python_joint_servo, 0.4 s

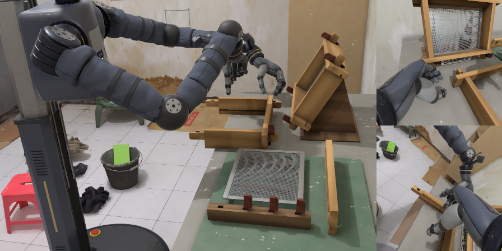R joints 57 9 -45 89 65 -88 -20, 521 52 948, -2 -1 -100, 18 98 -2, 62, tips 15 -6 125, 18 100 126, 5 44 86, -10 40 66, -21 39 60. L joints 60 42 -64 68 -77 44 -172, 665 175 877, -14 -63 -76, -98 21 0, 24, tips 15 -28 124, 21 -67 125, 4 -67 125, -13 -67 122, -28 -69 109. Torso joints 663. Camera 472 -1287 1413, -7 91 -41, 100 4 -8
right.servo_j([0.989, 0.163, -0.792, 1.559, 1.139, -1.536, -0.355])
right.gripper.move(0.062)
right.move_thumb(0.015, -0.006, 0.125)
right.move_index(0.018, 0.100, 0.126)
right.move_middle(0.005, 0.044, 0.086)
right.move_ring(-0.010, 0.040, 0.066)
right.move_little(-0.021, 0.039, 0.060)
left.servo_j([1.052, 0.728, -1.118, 1.194, -1.341, 0.769, -3.000])
left.gripper.move(0.024)
left.move_thumb(0.015, -0.028, 0.124)
left.move_index(0.021, -0.067, 0.125)
left.move_middle(0.004, -0.067, 0.125)
left.move_ring(-0.013, -0.067, 0.122)
left.move_little(-0.028, -0.069, 0.109)
torso.move(0.663)

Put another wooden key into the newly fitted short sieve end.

right.gripper.move(0.070)
right.move_thumb(0.015, -0.012, 0.123)
right.move_index(0.015, 0.105, 0.124)
right.move_middle(0.006, 0.044, 0.074)
left.move_thumb(0.015, -0.027, 0.124)
left.move_middle(0.004, -0.066, 0.125)
